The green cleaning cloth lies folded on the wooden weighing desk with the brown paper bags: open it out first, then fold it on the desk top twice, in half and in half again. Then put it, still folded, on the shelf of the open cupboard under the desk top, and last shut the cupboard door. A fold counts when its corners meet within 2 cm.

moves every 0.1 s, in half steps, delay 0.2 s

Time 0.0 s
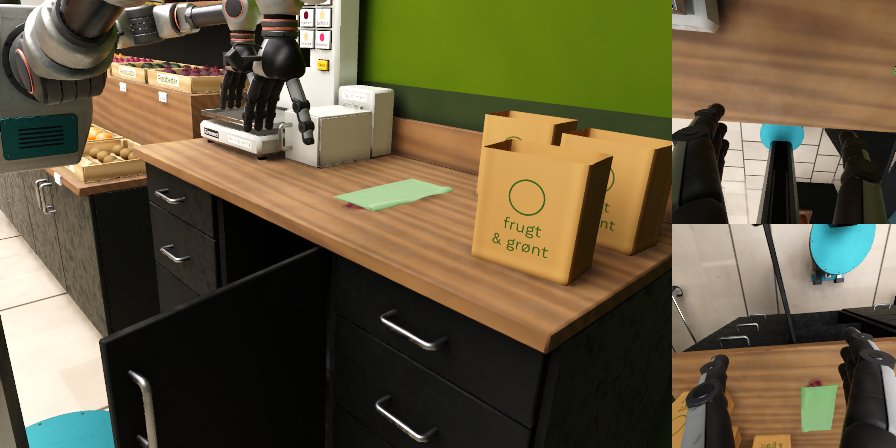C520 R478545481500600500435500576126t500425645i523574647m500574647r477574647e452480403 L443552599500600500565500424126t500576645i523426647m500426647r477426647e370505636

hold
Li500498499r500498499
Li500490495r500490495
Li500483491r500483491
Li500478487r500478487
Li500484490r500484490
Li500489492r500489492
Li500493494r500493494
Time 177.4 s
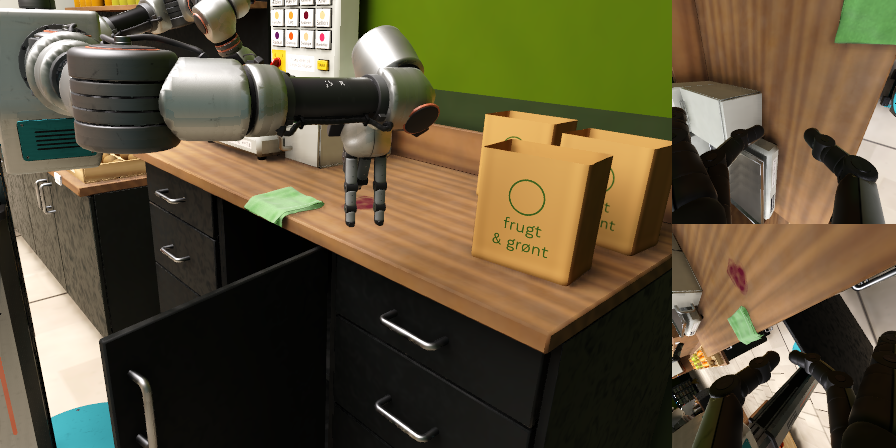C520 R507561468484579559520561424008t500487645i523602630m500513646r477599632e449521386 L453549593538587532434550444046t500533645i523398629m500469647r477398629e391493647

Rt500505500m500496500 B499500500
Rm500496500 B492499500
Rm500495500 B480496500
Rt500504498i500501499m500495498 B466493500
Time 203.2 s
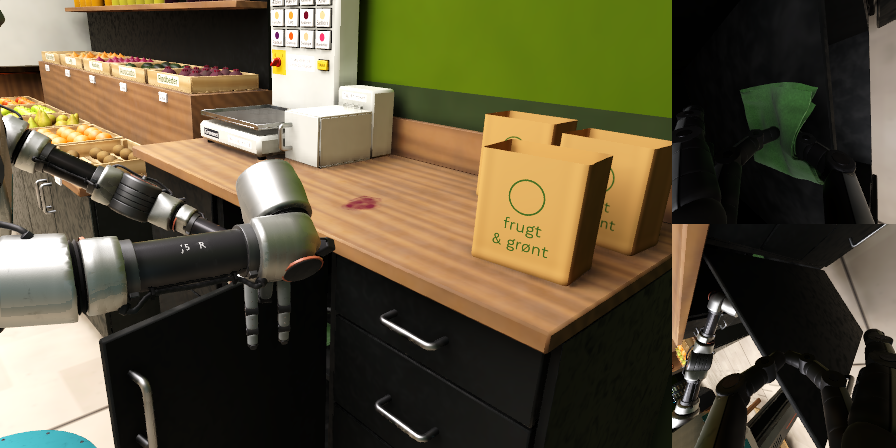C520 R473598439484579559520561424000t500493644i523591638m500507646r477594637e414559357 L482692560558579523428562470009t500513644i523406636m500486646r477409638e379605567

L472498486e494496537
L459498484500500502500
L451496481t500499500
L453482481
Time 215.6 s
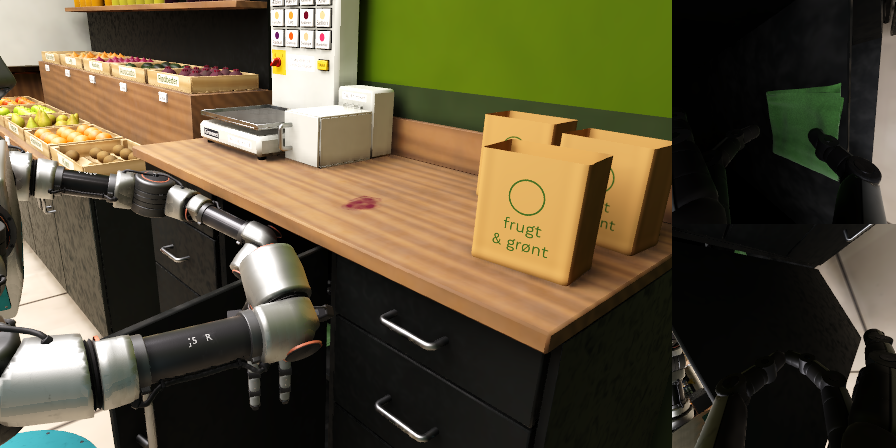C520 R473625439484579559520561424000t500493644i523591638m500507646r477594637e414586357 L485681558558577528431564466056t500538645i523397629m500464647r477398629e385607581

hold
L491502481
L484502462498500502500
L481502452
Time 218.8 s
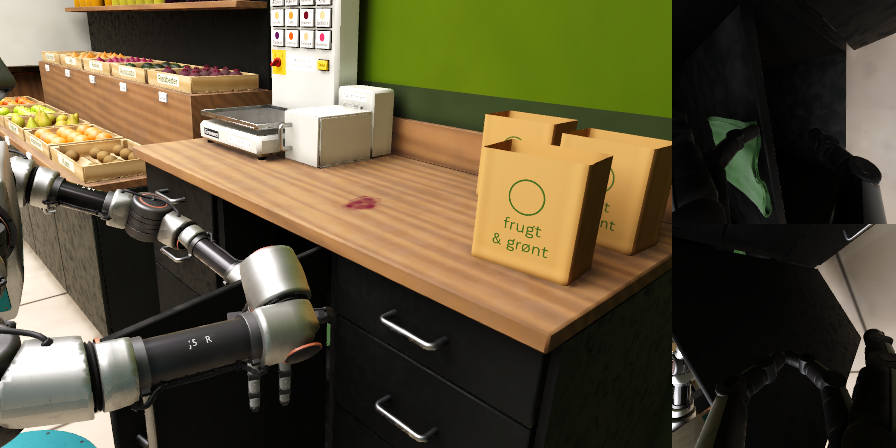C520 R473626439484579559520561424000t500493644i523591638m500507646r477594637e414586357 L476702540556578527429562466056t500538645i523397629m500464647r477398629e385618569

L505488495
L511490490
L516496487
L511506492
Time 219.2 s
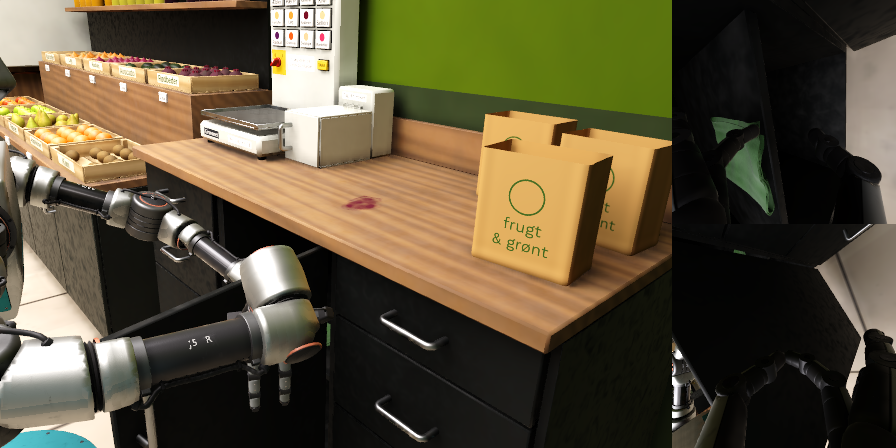C520 R473626439484579559520561424000t500493644i523591638m500507646r477594637e414586357 L477701539556579527429562465056t500538645i523397629m500464647r477398629e385617569

L503512495
L502510500
L500508500
L498504500
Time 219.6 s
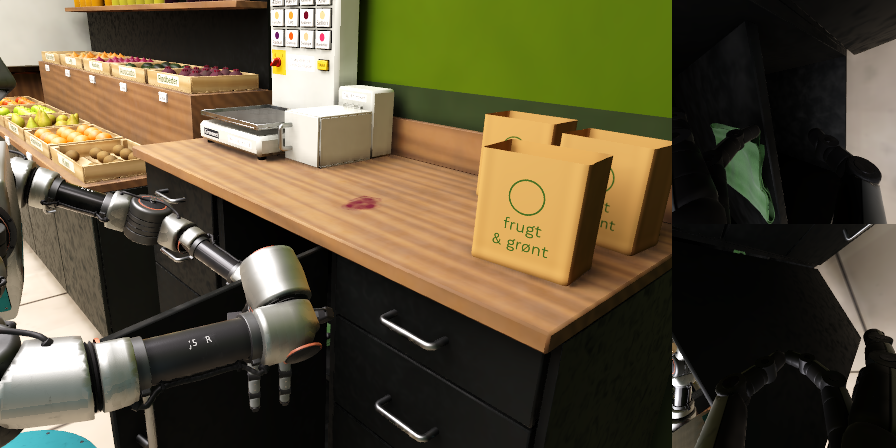C520 R473626439484579559520561424000t500493644i523591638m500507646r477594637e414586357 L479702537556579527429562465056t500538645i523397629m500464647r477398629e386618564

L496500503
L494500503
L494500503
L494500503
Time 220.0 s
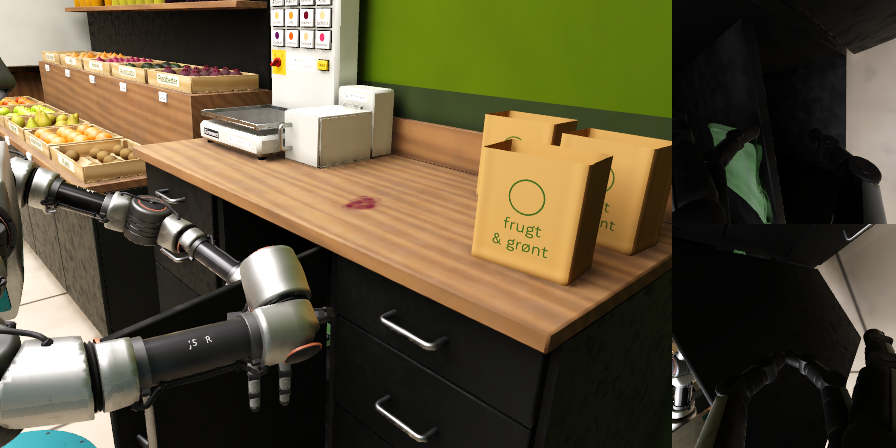C520 R473626439484579559520561424000t500493644i523591638m500507646r477594637e414586357 L479703538556579527429562466056t500538645i523397629m500464647r477398629e386619564

L492500503
L492500503
L494500503
hold
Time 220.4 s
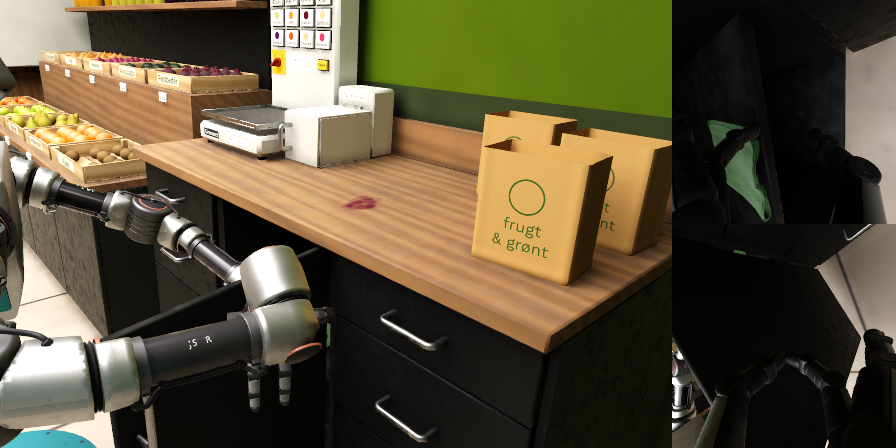C520 R473626439484579559520561424000t500493644i523591638m500507646r477594637e414586357 L477703538556578527429562466056t500538645i523397629m500464647r477398629e385618567

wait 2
L500496500
L498492500
L498484500
L498476502
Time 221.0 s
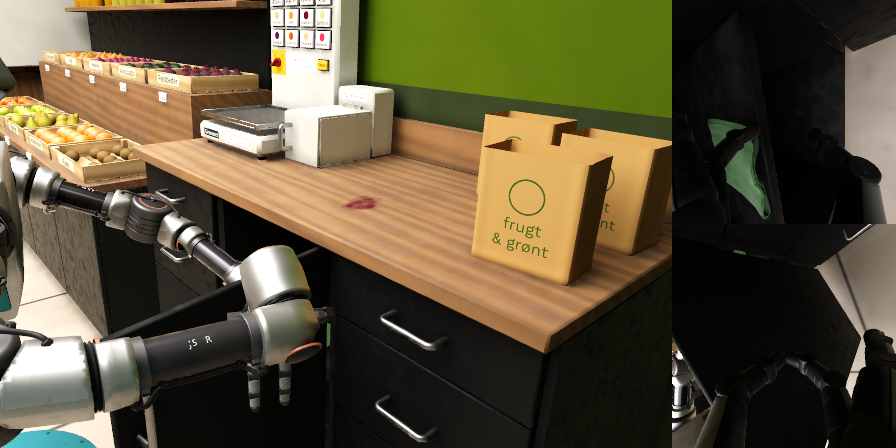C520 R473626439484579559520561424000t500493644i523591638m500507646r477594637e414586357 L477703539556579527429562466056t500538645i523397629m500464647r477398629e385618568

L497468505
L493464507
L493468507
L495476507
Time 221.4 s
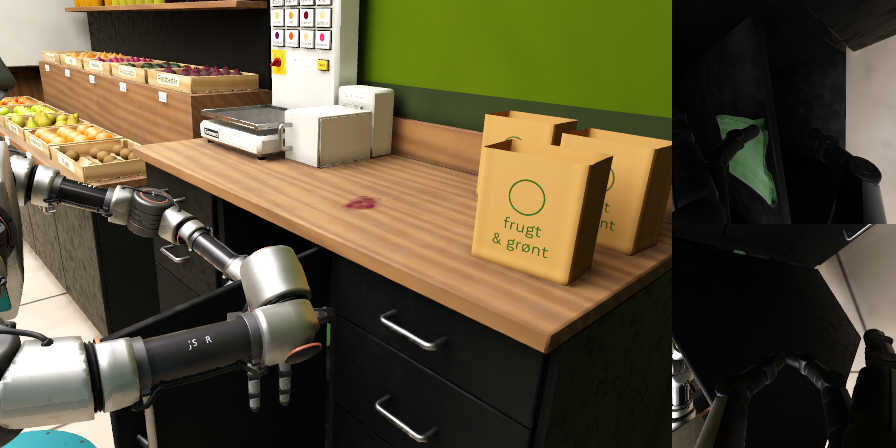C520 R473626439484579559520561424000t500493644i523591638m500507646r477594637e414586357 L476697539556578527429562466056t500538645i523397629m500464647r477398629e386615571

L497488505
hold
hold
L487478496
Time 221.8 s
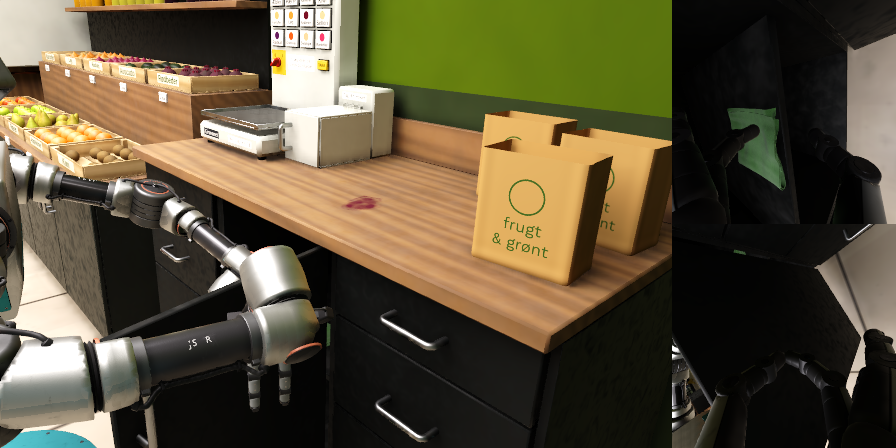C520 R473626439484579559520561424000t500493644i523591638m500507646r477594637e414586357 L475692541556579527429562466056t500538645i523397629m500464647r477398629e386611575

L471454494e495478533
L453438497500498500500e493466546
L439430501500494500500
L425432510500492502500
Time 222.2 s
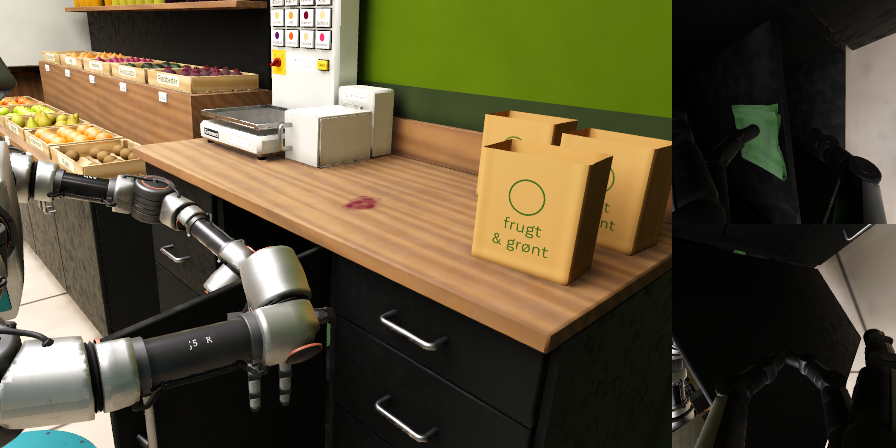C520 R473626439484579559520561424000t500493644i523591638m500507646r477594637e414586357 L471687540556578527429562466056t500538645i523397629m500464647r477398629e385608579

L418436517500490502500
L414438521500488502500
L412438522500486502500
L412438522500486502500
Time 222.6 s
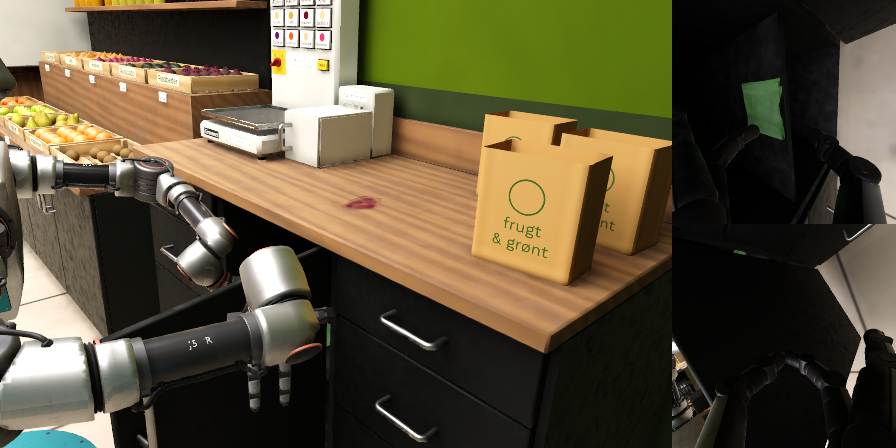C520 R473626439484579559520561424000t500493644i523591638m500507646r477594637e414587357 L455672542555578529432562462056t500538645i523397629m500464647r477398629e382598591

L414438521501488504500
L416436521501490504500
L418432523499490504500
L419430525497492509500
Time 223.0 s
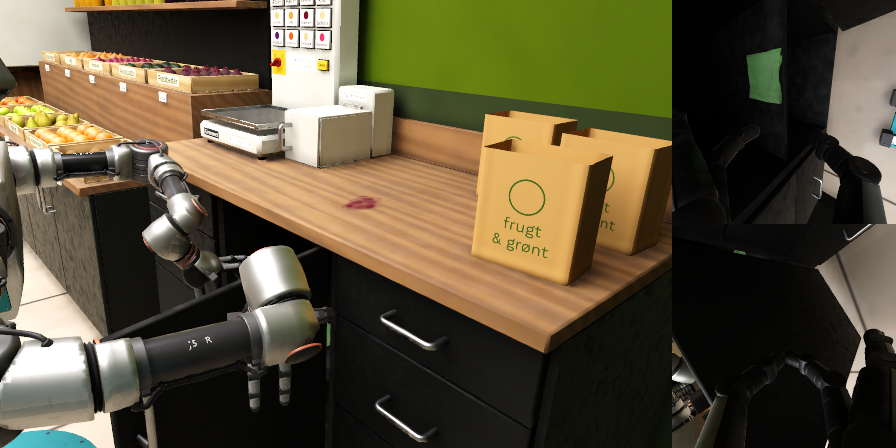C520 R473626439484579559520561424000t500493644i523591638m500507646r477594637e414587357 L436658546552579534435562455056t500538645i523397629m500464647r477398629e377589601

L421428524496494511500
L423426524495494509500e461464538
L425426526495494509500
L425426526496496511500e453444536
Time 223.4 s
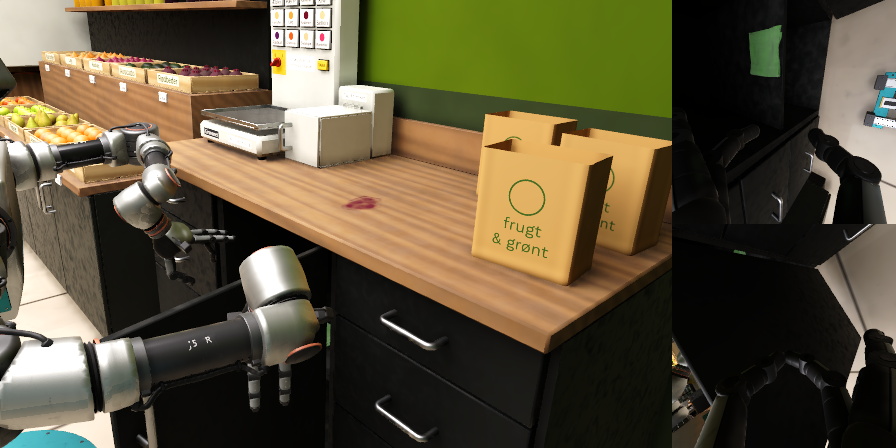C520 R473626439484579559520561424000t500493644i523591638m500507646r477594637e414587357 L418642551547582534435558450056t500538645i523397629m500464647r477398629e369579611

R498500500 L425426526496496511500e446426533
R489500506 L425424528496494511500e440436533
R478500514 L430424531495494509500e435454536
R472498516 L439422540495496509500e419446537
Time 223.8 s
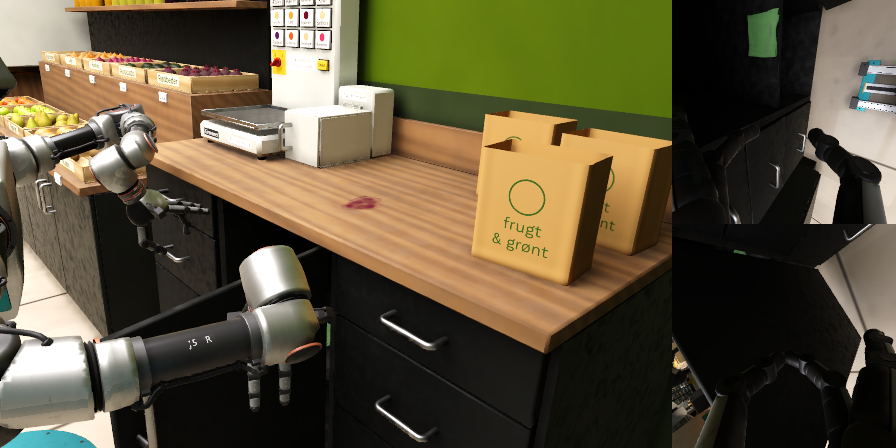C520 R473626439484579559520561424000t500493644i523591638m500507646r477594637e414586357 L401626557541585532433552446056t500538645i523397629m500464647r477398629e358567619

R470498517 L446420547495498509500e405444537
R470498515 L455424547495500507500e406464533
R470498515 L463430550497500507500
R472498516 L471438547497498507500
